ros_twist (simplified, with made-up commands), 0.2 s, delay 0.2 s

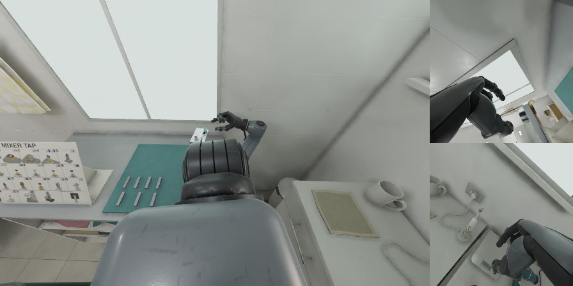R 559 -137 291, 0 0 -100, 100 -9 0, 15, tips 17 25 123, 25 68 125, 6 44 75, -13 40 66. L 114 675 209, -97 -24 -1, 24 -95 -19, 29, tips 17 -15 124, 26 -78 125, 6 -44 75, -13 -41 67. Base. Head 85 46. Camera 57 81 682, 6 69 -72, 100 -9 0

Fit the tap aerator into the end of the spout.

right_twist: {linear: {x: 0.000, y: 0.000, z: 0.000}, angular: {x: 0.00, y: 0.00, z: 0.00}}
right_gripper: {position: 0.015}
right_thumb: {thumb_x: 0.000, thumb_y: 0.000, thumb_z: 0.000}
right_index: {index_x: 0.000, index_y: 0.000, index_z: 0.000}
right_middle: {middle_x: 0.000, middle_y: 0.000, middle_z: 0.000}
right_ring: {ring_x: 0.000, ring_y: 0.000, ring_z: 0.000}
left_twist: {linear: {x: 0.000, y: 0.000, z: 0.000}, angular: {x: 0.00, y: 0.00, z: 0.00}}
left_gripper: {position: 0.029}
left_thumb: {thumb_x: 0.000, thumb_y: 0.000, thumb_z: 0.000}
left_index: {index_x: 0.000, index_y: 0.000, index_z: 0.000}
left_middle: {middle_x: 0.000, middle_y: 0.000, middle_z: 0.000}
left_ring: {ring_x: 0.000, ring_y: 0.000, ring_z: 0.000}
cmd_vel: {linear: {x: 0.000, y: 0.000}, angular: {z: 0.00}}
head: {pan: 0.00, tilt: 0.00}
